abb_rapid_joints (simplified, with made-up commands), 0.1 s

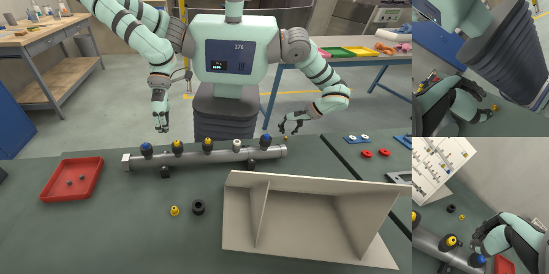R joints 129 68 -120 133 -137 63 -98, 448 -154 186, 0 1 -100, 100 7 0, 5, tips 13 28 104, 20 45 104, 6 47 105. L joints -13 51 12 140 130 -116 -26, 217 272 50, 0 0 -100, 18 98 0, 24, tips 12 -21 104, 20 -58 105, 6 -58 105. Torso joints 235. Base. Camera 860 45 528, -75 -13 -65, -18 98 0
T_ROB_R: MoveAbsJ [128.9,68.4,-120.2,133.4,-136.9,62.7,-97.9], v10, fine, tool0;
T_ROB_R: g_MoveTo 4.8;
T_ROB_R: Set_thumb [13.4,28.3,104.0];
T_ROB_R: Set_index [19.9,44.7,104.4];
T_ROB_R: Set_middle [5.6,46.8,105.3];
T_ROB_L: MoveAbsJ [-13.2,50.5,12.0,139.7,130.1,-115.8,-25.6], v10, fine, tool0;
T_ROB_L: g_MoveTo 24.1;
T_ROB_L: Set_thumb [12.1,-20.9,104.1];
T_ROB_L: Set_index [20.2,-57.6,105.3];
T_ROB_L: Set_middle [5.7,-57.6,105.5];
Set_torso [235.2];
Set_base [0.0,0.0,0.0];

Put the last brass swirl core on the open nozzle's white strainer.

T_ROB_R: MoveAbsJ [129.5,76.2,-125.1,131.4,-135.8,59.1,-104.4], v400, fine, tool0;
T_ROB_R: g_MoveTo 0.0;
T_ROB_R: Set_thumb [13.3,37.3,101.4];
T_ROB_R: Set_index [18.6,40.9,102.8];
T_ROB_R: Set_middle [4.8,39.8,102.2];
T_ROB_L: MoveAbsJ [-13.2,50.5,11.8,139.7,129.9,-115.9,-25.6], v10, fine, tool0;
T_ROB_L: g_MoveTo 24.6;
T_ROB_L: Set_thumb [11.8,-20.9,104.5];
T_ROB_L: Set_index [20.0,-58.4,105.3];
T_ROB_L: Set_middle [5.8,-57.8,105.5];
